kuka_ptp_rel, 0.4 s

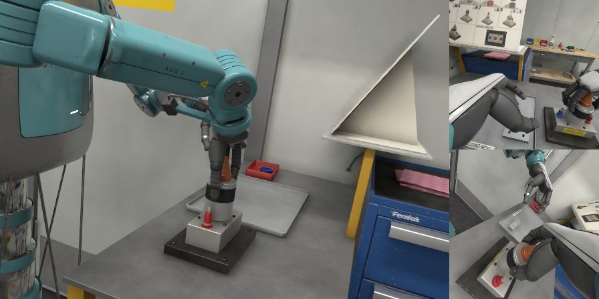R joints 84 27 -91 75 109 -55 -49, 519 -58 116, 0 -1 -100, 4 100 -1, 44, tips 16 17 124, 24 75 125, 6 76 125. L joints 26 40 -38 129 18 -65 95, 474 106 152, 26 -68 -69, -93 -36 0, 33, tips 15 -14 125, 15 -79 126, 6 -43 74. Torso joints 366. Base. Camera 662 -709 347, -21 95 -23, 96 25 14

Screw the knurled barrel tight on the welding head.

R: PTP_REL {A1 9.78, A2 3.24, A3 -15.15, A4 15.93, A5 -27.69, A6 15.37, A7 58.30}
R: GRIP(28.9)
L: PTP_REL {A1 0.15, A2 -0.03, A3 0.02, A4 0.18, A5 0.06, A6 -0.28, A7 0.02}
SET_torso({t1 -1.1})
